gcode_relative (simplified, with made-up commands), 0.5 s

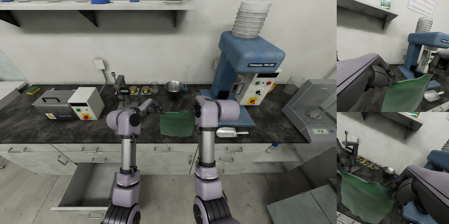R 691 -122 1149, 24 25 -94, 97 1 25, 0, tips 13 40 124, 21 50 125, 5 45 124, -12 43 55, -28 40 51. L 691 29 1147, 16 -75 -64, -97 0 -24, 0, tips 11 -48 124, 21 -49 125, 5 -55 127, -12 -43 55, -28 -40 51. Base. Head 0 46. Camera 241 0 1608, 70 0 -72, 0 -100 0

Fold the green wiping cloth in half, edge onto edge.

T1 G91 G1 X-0.5 Y0.3 Z-51.8
T2 G91 G1 X-0.4 Y-0.4 Z-52.4
